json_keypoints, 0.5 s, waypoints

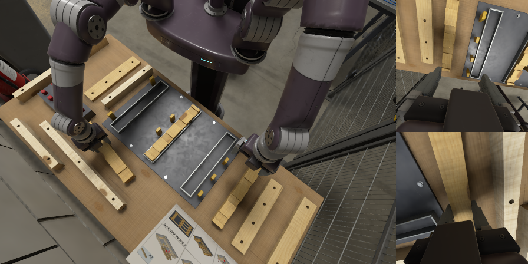R 574 -166 37, 0 0 -100, 94 -34 0, 43. L 410 352 217, 0 0 -100, -21 -98 0, 94. Base. Camera 605 231 768, -34 -10 -93, -46 88 7
{"right": {"points": [574.4, -165.8, 157.4, 544.5, -155.2, 37.4, 604.2, -176.5, 37.4]}, "left": {"points": [409.6, 352.1, 337.3, 397.8, 296.3, 217.3, 421.5, 407.8, 217.2]}, "base": [0.0, 0.0, 0.000]}

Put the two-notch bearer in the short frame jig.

{"right": {"points": [571.2, -166.0, 183.0, 546.1, -157.0, 63.0, 596.6, -175.0, 63.1]}, "left": {"points": [420.7, 360.7, 316.1, 408.9, 304.9, 196.1, 432.6, 416.4, 196.1]}, "base": [0.1, -0.3, 0.001]}
